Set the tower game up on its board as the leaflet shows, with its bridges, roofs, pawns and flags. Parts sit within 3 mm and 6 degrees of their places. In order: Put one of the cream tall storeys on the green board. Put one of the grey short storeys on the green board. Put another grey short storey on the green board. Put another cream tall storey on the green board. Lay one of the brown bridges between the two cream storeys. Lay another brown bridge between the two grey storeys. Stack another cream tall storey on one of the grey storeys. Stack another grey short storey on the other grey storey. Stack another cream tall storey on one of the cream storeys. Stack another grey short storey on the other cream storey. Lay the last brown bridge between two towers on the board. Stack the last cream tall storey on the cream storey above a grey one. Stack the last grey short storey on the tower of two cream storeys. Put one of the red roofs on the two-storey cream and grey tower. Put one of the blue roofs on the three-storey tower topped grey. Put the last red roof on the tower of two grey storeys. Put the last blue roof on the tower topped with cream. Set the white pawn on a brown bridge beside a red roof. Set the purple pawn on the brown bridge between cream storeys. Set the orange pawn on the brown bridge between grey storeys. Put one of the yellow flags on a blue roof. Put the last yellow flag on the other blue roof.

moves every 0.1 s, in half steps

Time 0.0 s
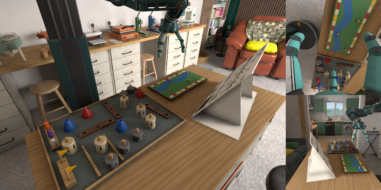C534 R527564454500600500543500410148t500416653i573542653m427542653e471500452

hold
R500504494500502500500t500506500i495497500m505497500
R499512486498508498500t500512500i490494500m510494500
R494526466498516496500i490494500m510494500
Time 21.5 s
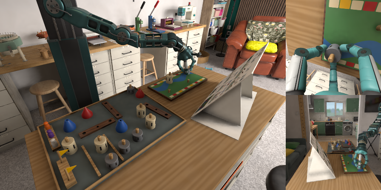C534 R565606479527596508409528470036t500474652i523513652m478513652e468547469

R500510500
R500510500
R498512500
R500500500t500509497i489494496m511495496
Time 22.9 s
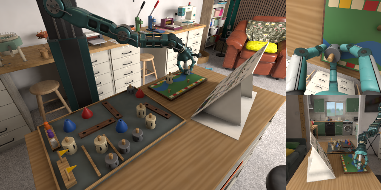C534 R565606479527596508409528470038t500473652i524514652m477513652e468546469

Rt500498500i502501500m498501500
Rt500495500i504502500m495503500
Ri504502500
hold
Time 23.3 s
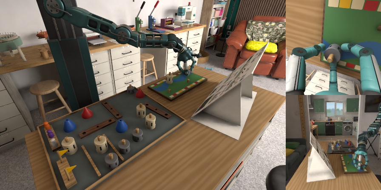C534 R565607479527596508409528470046t500468652i527516652m474515652e468546469

Rm497502500
Rt500499500
R498488500
R498472500m499500501
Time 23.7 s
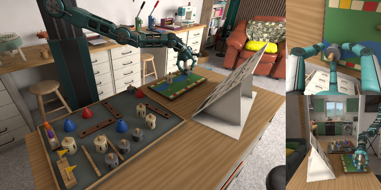C534 R565605479527596508409528470050t500467652i529517652m471517652e468547469

R492452494
R483438489t500502500i499500500
R461442476498502502500t500507500i495497500m506497500
R436454465498504504500t500511500i490494501m510494500
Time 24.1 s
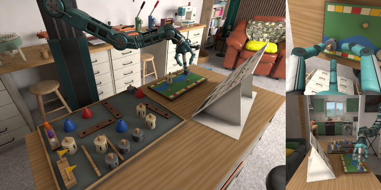C534 R561594476527596507409528470048t500469652i528516652m472516653e464554468

R420464456500504504500t500503499i496498499m505497498
R405470446500504506500t500501500i499500500m502499500
R393478437498504508500t500503500i498499500m503498500
R385484433498504508500t500504499i496497499m504498499
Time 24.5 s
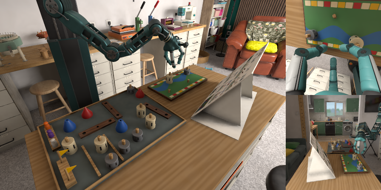C534 R538587463524597505407525473034t500475652i523513652m478513652e453568463

R383490433500504506500t500507497i490494496m509495496
R383494431500506506500t500501500i498499500m501499500
R385498431498504508500t500502500i498499500m503498500
R383502431498504508500t500498502i503502502m497502502
